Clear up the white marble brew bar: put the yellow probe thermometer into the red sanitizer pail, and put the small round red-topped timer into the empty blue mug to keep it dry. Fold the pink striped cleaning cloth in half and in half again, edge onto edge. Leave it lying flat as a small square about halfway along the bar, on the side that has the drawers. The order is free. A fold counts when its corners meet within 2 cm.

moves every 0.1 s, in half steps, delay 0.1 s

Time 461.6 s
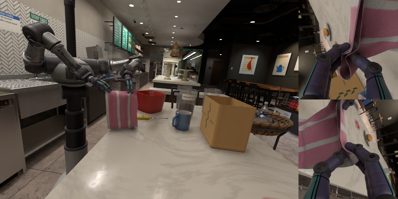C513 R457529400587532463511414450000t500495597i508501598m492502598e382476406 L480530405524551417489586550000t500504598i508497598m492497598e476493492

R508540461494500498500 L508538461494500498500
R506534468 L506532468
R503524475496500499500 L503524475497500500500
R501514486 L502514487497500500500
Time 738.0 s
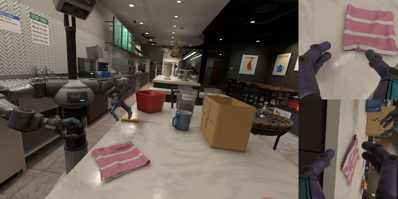C513 R435562373588534533532406511035t500477596i508522597m492523596e348538383 L478548385546566440420501440044t500528596i508473597m492473597e465524466

R508496530521518508500i500501500 L528470590504480505500t500502500i500498500m500498500
R510494537526522509500i500501500m500502500 L534476596502478504500
R512494541527524510500t500499500 L536478600502478504500t500502500i500498500m500497500
R512494541527524510500t500499500i500502500 L536478600505478504500m500498500
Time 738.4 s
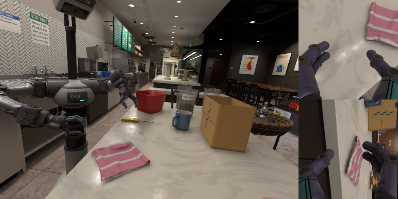C513 R437562379590535526538408491036t500476596i508523596m492524596e346533383 L484541408552569450431499428048t500530596i508471597m492471597e472519486

R510494540527524510500 L537476599505478504500t500503500i500497500m500497500
R510494540526524509500t500498500m500501500 L537476599503478502500t500502500i500498500m500499500
R512494541527524510500 L536478600503478502500t500503500i500497500m500498500
R512494541527524510500i500501500m500501500 L536478600502478504500t500501500
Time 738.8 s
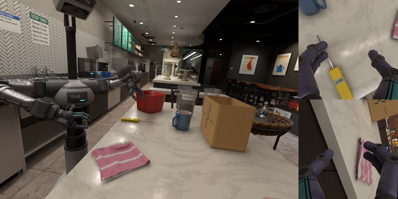C513 R439561387591537518541414469038t500475596i508525596m492524596e347528384 L491537427557571459442499419053t500532596i508469597m492468597e474519498

R512494538527524510500m500501500 L537478602502478504500t500502500i500497500m500497500
R510494540527524510500t500499500i500502500m500502500 L535478598505478504500t500501500i500499500m500499500
R514494542527522510500i500501500 L530482584505480504500t500502500i500498500m500497500
R514494545526522509500t500499500i500501500 L523486564503486502500m500498500
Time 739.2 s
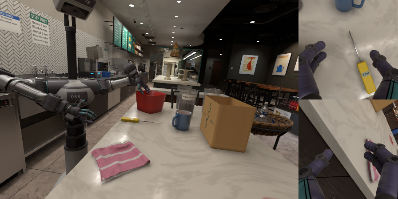C513 R441559396590542509539428443041t500474596i508526596m492526596e353517388 L499532451561574471457500409057t500534596i508466597m492466597e473523515

R516494546527524510500t500499500i500501500 L513492537502492501500
R519496546526524512500t500499500m500501500
R523496544526524512500t500499500 L502498501
R524496545527524510500t500499500i500501500e546468536
